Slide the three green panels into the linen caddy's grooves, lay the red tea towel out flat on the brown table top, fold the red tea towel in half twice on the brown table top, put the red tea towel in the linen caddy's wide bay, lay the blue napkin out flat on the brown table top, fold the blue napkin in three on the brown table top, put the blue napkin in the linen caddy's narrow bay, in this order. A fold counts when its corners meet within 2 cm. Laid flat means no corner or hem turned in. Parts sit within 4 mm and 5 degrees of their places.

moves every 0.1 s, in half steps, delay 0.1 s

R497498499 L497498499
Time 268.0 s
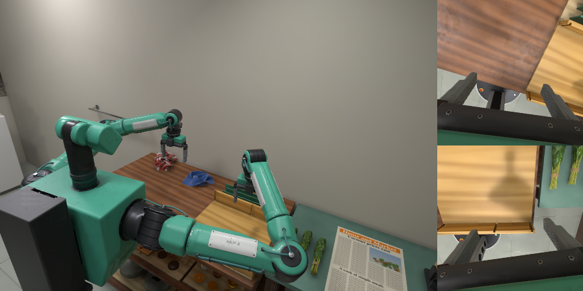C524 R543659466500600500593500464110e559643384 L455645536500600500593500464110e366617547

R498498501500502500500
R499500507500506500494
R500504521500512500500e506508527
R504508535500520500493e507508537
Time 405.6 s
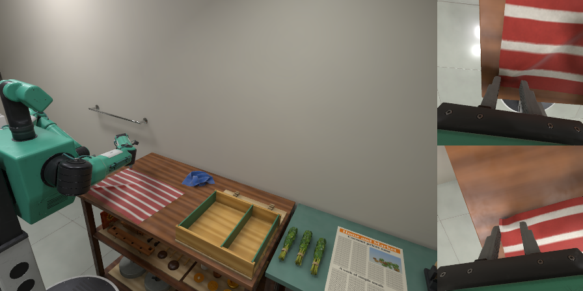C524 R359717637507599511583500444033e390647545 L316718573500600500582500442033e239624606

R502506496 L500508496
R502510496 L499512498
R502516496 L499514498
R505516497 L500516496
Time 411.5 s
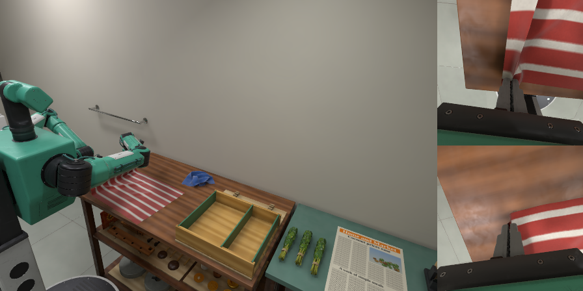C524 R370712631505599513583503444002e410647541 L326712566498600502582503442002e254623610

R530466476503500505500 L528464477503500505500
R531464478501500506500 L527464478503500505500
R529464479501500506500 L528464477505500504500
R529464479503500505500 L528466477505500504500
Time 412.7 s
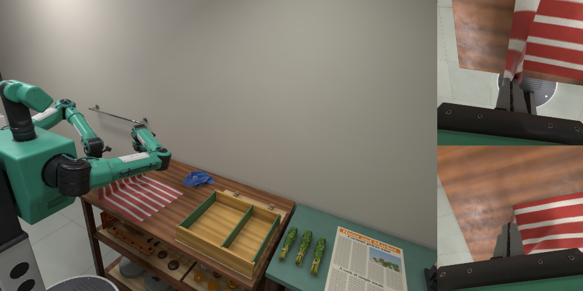C524 R389691618494598518582515445002e439641527 L344690553488599509581515443002e286609609

R513484490 L512486489
R508490493 L505492493501500502500
L501494497
hold
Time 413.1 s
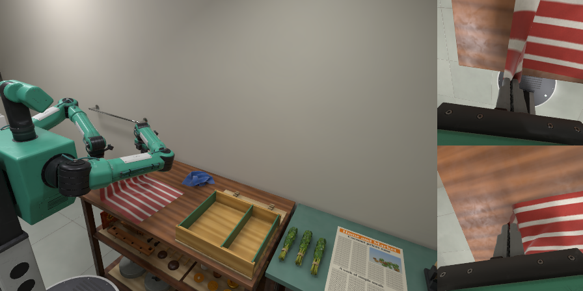C524 R392687616492598518582517445002e442640524 L347687551486599510580517443002e291607607

hold
hold
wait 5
B500499500
B499491500
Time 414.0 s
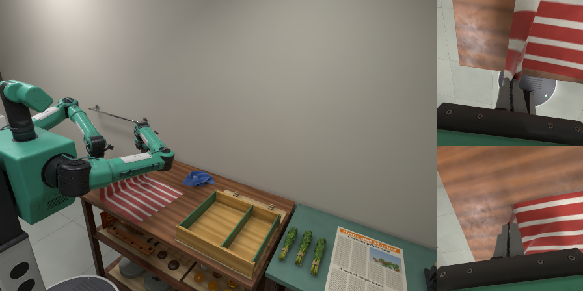C524 R392687616492598518582517445002e442640524 L347687552486598510580517443002e291607607

L500500496 B498477500
R504498495501500502500 B498462500
R511496491 B497450500
B496445500
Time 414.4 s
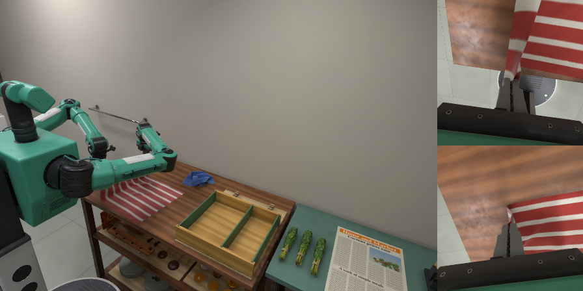C524 R398687612492598518582517445002e450640519 L354687547486599510580517443002e299607602

L501498497 B496447500
B497454500
B498467500
B499483500
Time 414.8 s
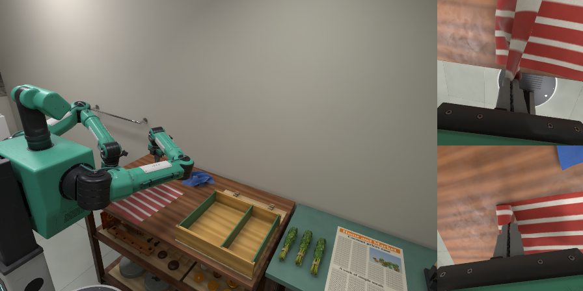C524 R419686598491598518582518445002e468640507 L374687534485598510580518443002e317607590

hold
hold
R496498500
hold
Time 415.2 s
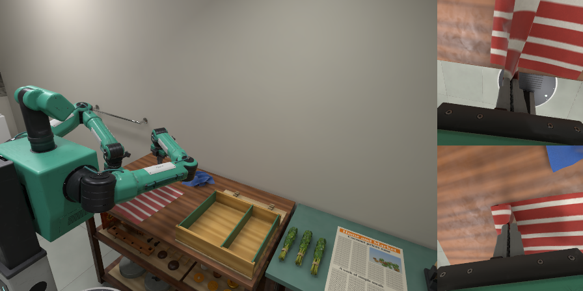C524 R421687597491598518582517445002e471640505 L376687532486599510580517443002e320607588

hold
hold
hold
hold
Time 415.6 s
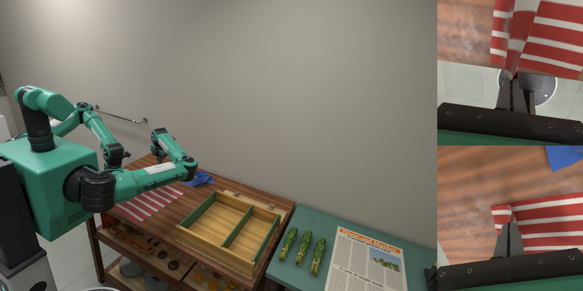C524 R422687596491598518582518445002e472640505 L377687532486598510580517443002e321607588

hold
hold
hold
hold
R501500497501500502500 L501500497
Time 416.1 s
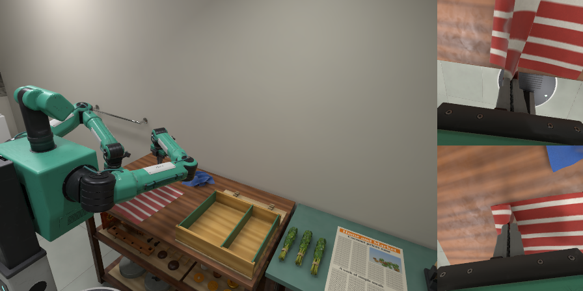C524 R422687596491598518582517445002e471640505 L377687532486598510580517443002e320607588

R504504495 L504504495501500502500
R508508491503500505500 L508510491503500505500
R514512488504500507500 L512514489507500508500
R521518484506500510500 L515518487508500509500
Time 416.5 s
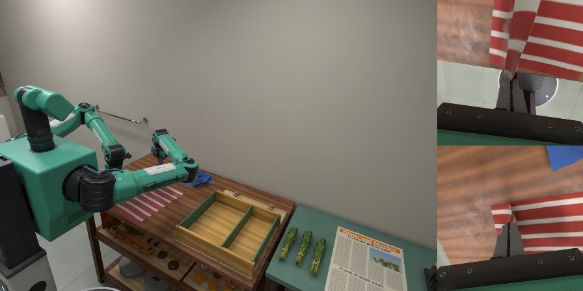C524 R423688595489597519581520445002e473641503 L378688531484598511580520443002e323607587

R522522483505500513500 L518522483508500509500
R522526483505500513500 L521526481509500511500
R522524483505498513500 L522526483509500511500
R524526482505498513500 L520526482509500511500
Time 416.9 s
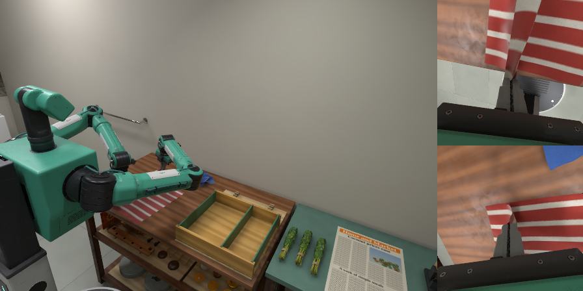C524 R428694592480595523579529446002e478647497 L382694528476595517578530445002e335610584

R524524482507500512500 L520526482509500511500
R522524483508500514500 L520526482509500511500
R522526483506500515500 L521526481509500511500
R523524484505500513500 L522526483509500511500
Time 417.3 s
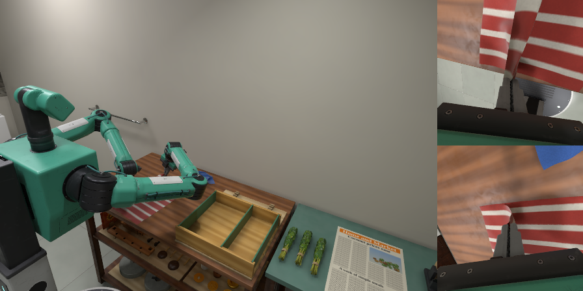C524 R433699589470592527576540448002e483653488 L387699525468592523575540447002e348613578

R523524484505500513500 L521526484507500512500
R522524483505498513500 L520526482507500512500
R522526483507498512500 L520526482509500511500
R522526483507500512500 L518526483509500511500
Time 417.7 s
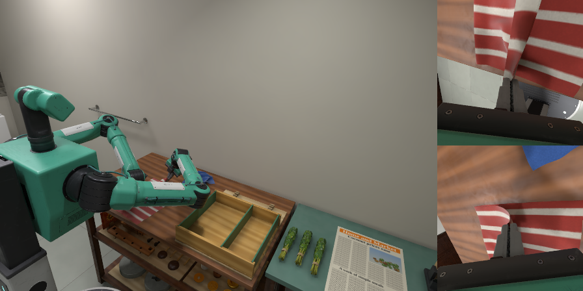C524 R438705585461587530572549451002e487658481 L392705521460587528571549449002e359618571

R522526483505500513500 L518526483509498511500
R522526483505500513500 L518526483508500509500
R521526484506500510500 L517526481507500508500
R521524484507500508500 L518526483507500508500
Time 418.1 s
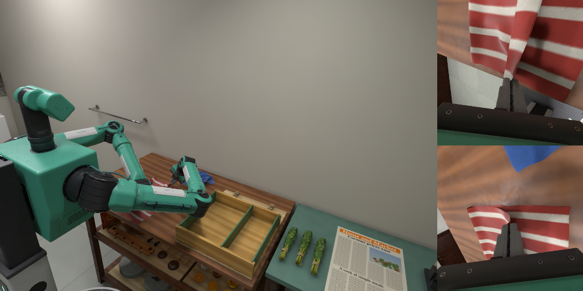C524 R444712581452581533566559453002e489665471 L398712518453581534566558453002e371625562

R520526482507500508500 L518526483505500509500
R521528481507500508500 L520526482505500509500
R522524483507500508500 L518524483504500507500
R517522486504500507500 L515522487505500504500
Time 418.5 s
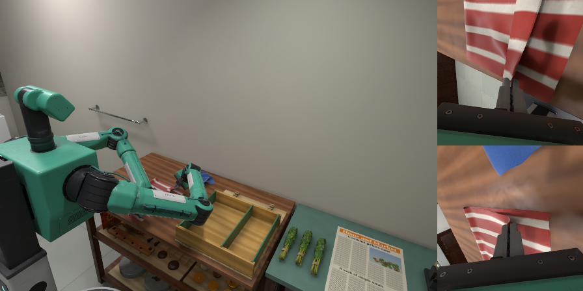C524 R449717578448577537563564456002e490668466 L402717514448577537563564456002e376629556

R512518489503502505500 L510516490505500504500
R508510493 L505512493
R504504495503500501500 L502506495501500502500
L500502496
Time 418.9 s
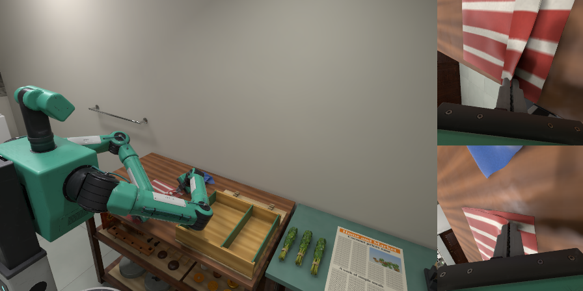C524 R452720576445574539561567457002e490671462 L404721513446575539561567457002e379633551

hold
hold
hold
R498496501499500498507 L497496499500500500515
R499492503500500500517 L497494499500500500517
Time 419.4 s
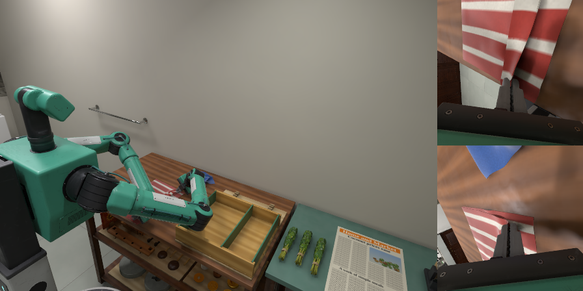C524 R452721576445574539561567458003e490671462 L404721512446574539561567457002e380633550

R499490503500500500500 L497494499
R501496502 L497496499
hold
R497496499 L497496499
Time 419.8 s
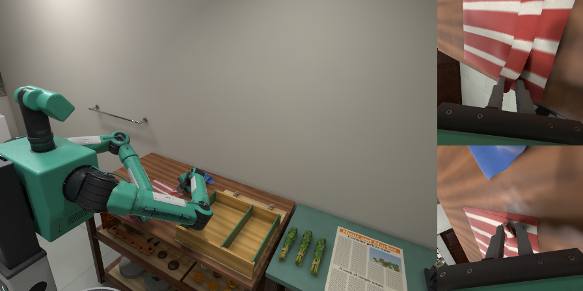C524 R452720576445574539561567457020e490670462 L404720512446574539561567457019e380633550

R498494497 L499496498
R504492495 L504494495
R511490491 L511490491
R516486488 L516486488
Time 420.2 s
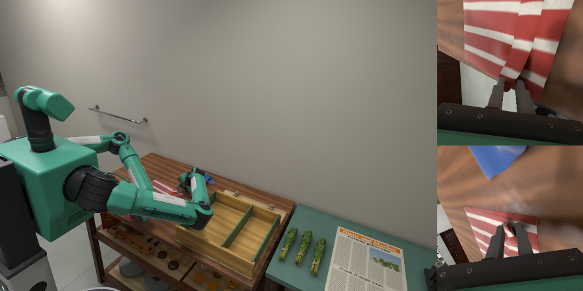C524 R453719576445574539561567457020e490670462 L405719512446574539561567457019e380632550

R519482485 L520482486
R523478484500500500504 L522480485500500500504e506506490
R522474485499500498500 L522476485499500498500
R518472487497500495500 L518474487497500495500
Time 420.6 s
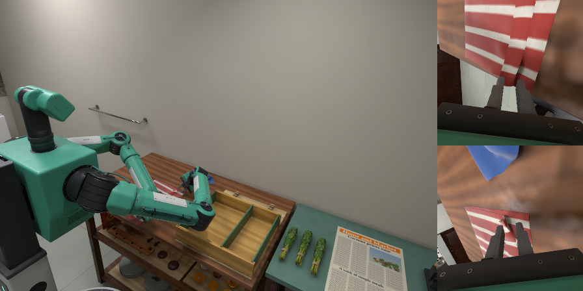C524 R457716573445574539561567457024e492668459 L409716509445574539561567457023e382632547

R513468490490500487500 L513468490493500488500e489488518
R508466493487500482500 L508466493487500482500
R502464496486500480500 L504466495484500479500
R502464496485500481503 L502466496486500480503
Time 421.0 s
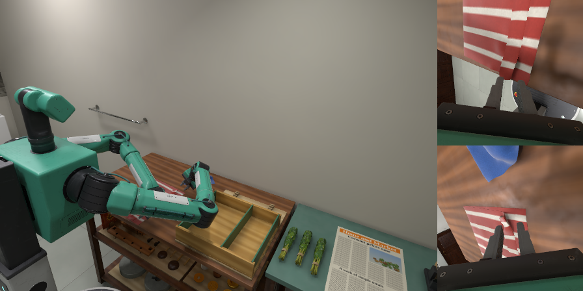C524 R461710571451580535566560454024e495663459 L413710507452580534566559454023e380630550

R502464496485500481500 L502466496486500480500
R502464496486500480500 L502464496486500480500
R501464497486500480500 L501464497486500480500
R501464497486500480503 L501466497487500482503
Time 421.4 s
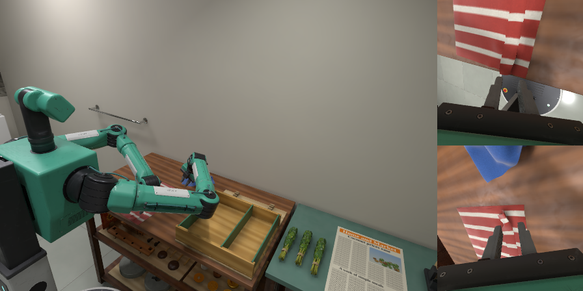C524 R462703571464590526573545448027e496655464 L414703506465590526573544448026e374625558

R501466497487500482500 L501468497487500485500
R501472497488500484500 L501472497488500486500
R499480498491500489500 L499480498491500489500
R499486498494500494500 L499488498496500493500
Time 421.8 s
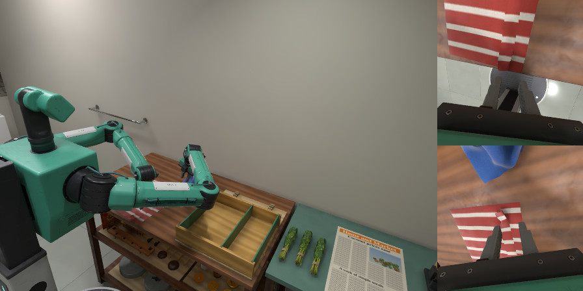C524 R463696570476595517578530445030e496649470 L415696506476596517578529445029e368622564

L499492498
R498496497499500498504
hold
R496498500500498500497
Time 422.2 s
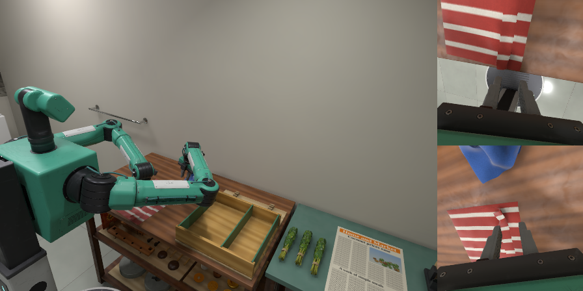C524 R463694570479597515579526444034e496647471 L415694506479597515579526444029e367622566

hold
hold
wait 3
R496496500 L496500500
hold
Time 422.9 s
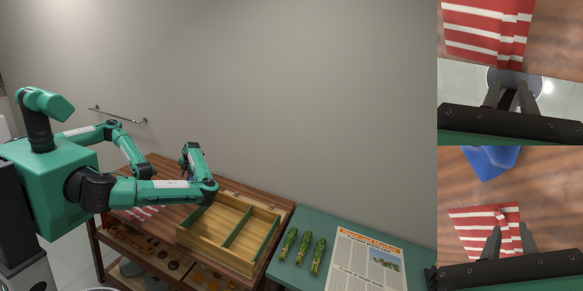C524 R463694570479597515579526445031e496647472 L415694506479597515579526444029e367622566

hold
R497498499
hold
R496498498 L496498500
R495498491 L491496505499498498500
R494496481499500498503 L485496513498498497497
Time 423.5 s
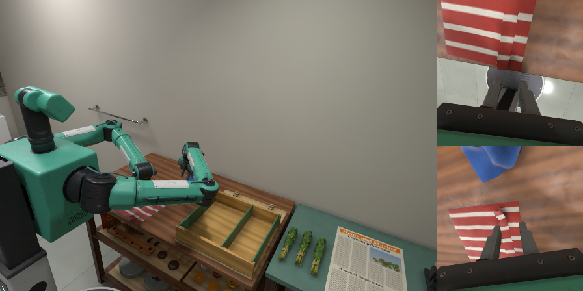C524 R463694570479597515579526445031e496647471 L415695506479597515579526444029e366622566

R490494462497500495500 L472494527497498495507
R486494446496500493493 L458492540496498493500
R482494432495500491500 L448490550496496493497
R481496421493500492493 L442490556493496492494
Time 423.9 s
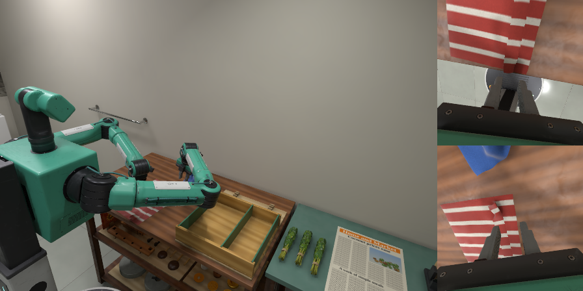C524 R461694563481597513580523444032e498647467 L410694512482598513580522445026e359621572

R480496420493500492500 L440490560492496491500
R480496420493500492500 L438490561494496490496
R480494420492500491500 L439492558495496491500
R480494420492500491497 L440492557495496491497
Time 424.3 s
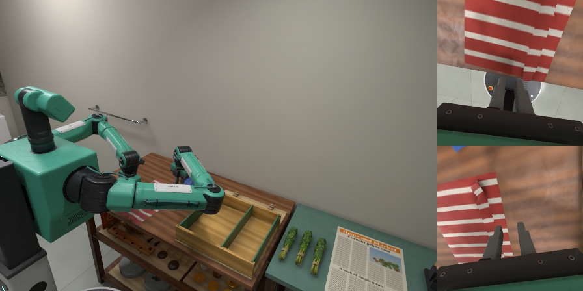C524 R458693546488599509581516443025e502645456 L397692524489599508583514446016e338620584

R480494420493500492507 L440490560493496492500
R478494421493500492500 L442490565494496490496e383494525
R476494422491500492500 L455494571494496490500
R473496423492500491497 L472496576495496491500
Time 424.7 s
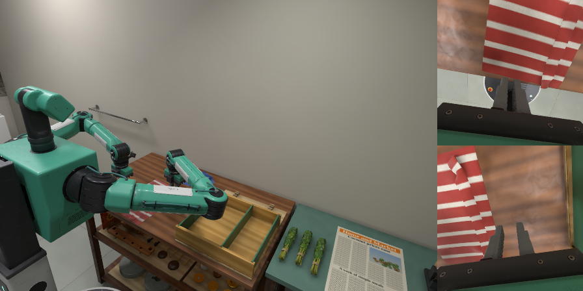C524 R454692529494600505582508443022e505643447 L385690537496600503586505448009e314620590

R462502432490500487507 L501502580495498496500
R451502445487500485500 L528502578
R438508464486498483500 L547506570
R430512478485498481500 L554506563502500499503
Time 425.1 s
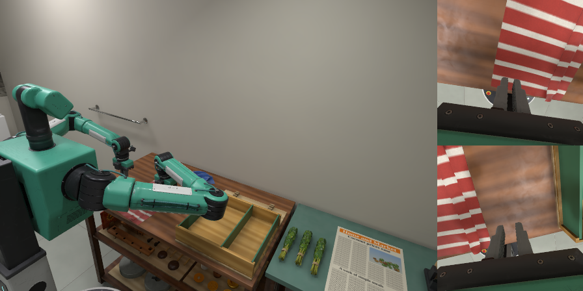C524 R446692515504600498582496443019e505642446 L384690554500600499586500450009e301620591

R425512485486498480500e473498610 L558506561502500499503
R421510487486498480500e467474620 L559508559502500499488e544506496
R424510488486498480500e456460621 L554506555
R424510488485498481500e445454623 L547504547
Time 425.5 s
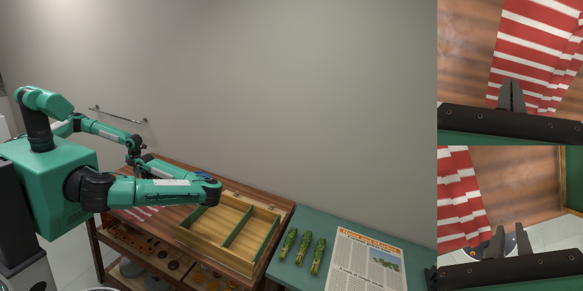C524 R431695511518598488581479445019e499642468 L397692568500600500586500450000e308622591

R427514489485498481500e435456620 L531506531
R427516493486498480500e422456618 L519502517
R429518501485500478500e405454616 L508498507
R432524509483500478500e390456611
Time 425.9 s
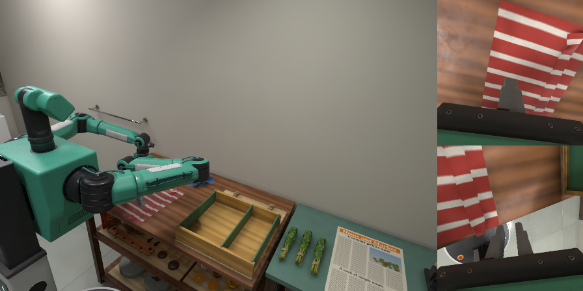C524 R416699509533592479577461449019e484632494 L404693575500600500586500450000e314623590

R436526518482500476500e381460602 L499498498
R442530524482500473500e372466591
R446534526482500473500e369476577
R453534522483500475500e381494558
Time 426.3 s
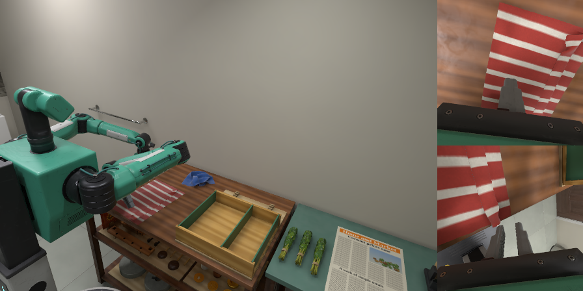C524 R402705513550580467567441456019e458624516 L405694576500600500586500450000e314623590

R476544507489500485500
R503546494497500495500
R517534490
R513522490
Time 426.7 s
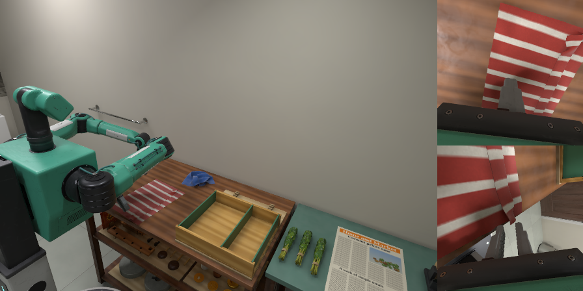C524 R396714516559570461559429461019e442626523 L404693576500600500586500450000e314623590

R506508494
hold
R499498498
hold
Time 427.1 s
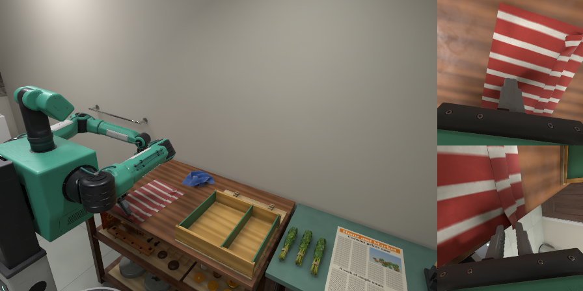C524 R398717514559571461559429461019e443628523 L405693576500600500586500450000e314623590

hold
hold
R502500496 L502498496
hold
L502498496
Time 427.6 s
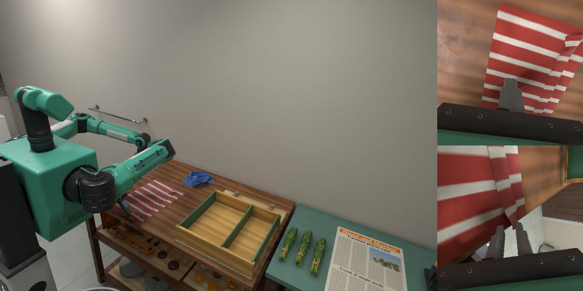C524 R398717514559571461559429461019e443628523 L405693576500600500586500450000e314623590

hold
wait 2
R503500498
R505502497
R506504494
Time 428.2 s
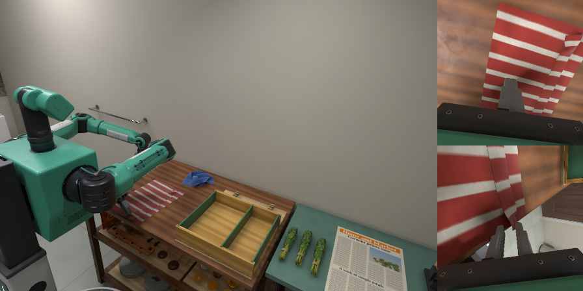C524 R399717514559571461559429461019e443628523 L405693576500600500586500450000e314623590

R508506493
R510506494
R512504493
R513504490
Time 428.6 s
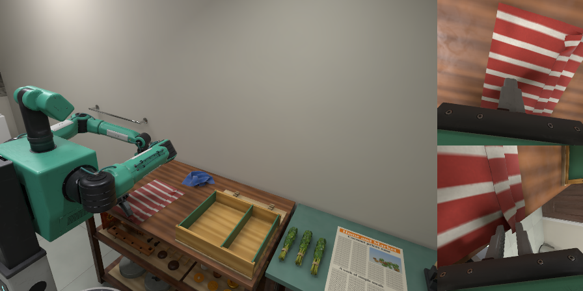C524 R401718514559571461559429461019e444629522 L405693575500600500586500450000e314623590

R513502490
R511500491
R511498491
R513496490
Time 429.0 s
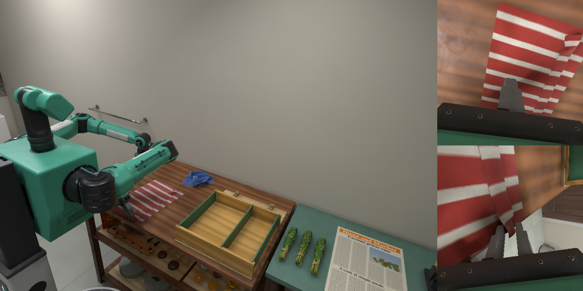C524 R403719512559571461559429461019e447628522 L405693575500600500586500450000e314623590

R513496490
R509494492
R508492493
R506492494
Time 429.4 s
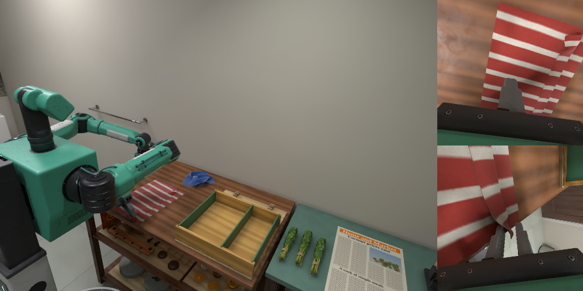C524 R406718511559571461559430461019e449628521 L405693575500600500586500450000e314623590

R504494495
R502496496
hold
hold
R501500497500500500495
